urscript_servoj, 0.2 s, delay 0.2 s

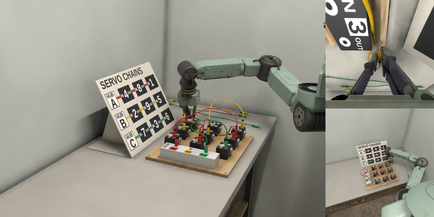R joints 57 106 -90 100 -88 100 -49, 732 -131 26, 0 -31 -95, 100 0 0, 10. Torso joints 599. Base. Camera 175 1448 604, 38 -87 -30, -91 -41 3
servoj([0.9994, 1.8464, -1.5668, 1.7441, -1.5345, 1.7401, -0.8467])
rq_move(234)
set_torso([0.599])
set_base([0.000, 0.000, 0.0000])

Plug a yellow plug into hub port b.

servoj([1.0058, 1.8406, -1.5505, 1.7415, -1.5155, 1.7356, -0.8494])
rq_move(239)
set_base([0.000, 0.000, -0.0001])
